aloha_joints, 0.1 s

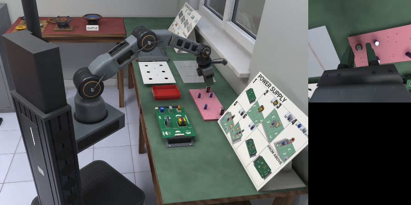R joints 22 50 63 -9 48 24, 655 -258 80, 26 -23 -94, -65 -76 0, 34. Torso joints 402. Base. Camera -571 -924 790, 64 55 -53, 67 -74 5
[0.377, 0.880, 1.100, -0.154, 0.836, 0.412, 0.36, 0.402, 0.000, 0.000, 0.000]

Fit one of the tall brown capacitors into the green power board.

[0.380, 0.903, 1.066, -0.133, 0.837, 0.372, 0.36, 0.402, 0.000, 0.000, 0.000]
